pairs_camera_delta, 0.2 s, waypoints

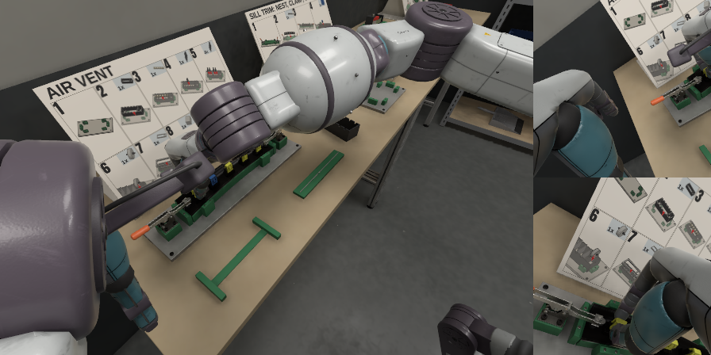R -149 20 566, -4 66 75, -66 -58 48, 0, tips 22 43 153, 25 69 155, 8 56 78. L -186 116 319, 0 70 72, 78 45 -44, 83, tips 21 14 152, 22 -126 154, 9 -54 93. Camera 493, 0 -70 -72

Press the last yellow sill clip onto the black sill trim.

R: position x=+0 y=+6 z=+6 rotation rx=+0.0 ry=-1.4 rz=-1.4 thumb thumb_x=+2 thumb_y=+12 thumb_z=-4 index index_x=+2 index_y=-13 index_z=-5 middle middle_x=+0 middle_y=-1 middle_z=+1 | L: position x=+0 y=+0 z=+0 grip=-1 thumb thumb_x=+0 thumb_y=+0 thumb_z=+0 index index_x=+0 index_y=-3 index_z=-1 middle middle_x=+0 middle_y=+0 middle_z=+0
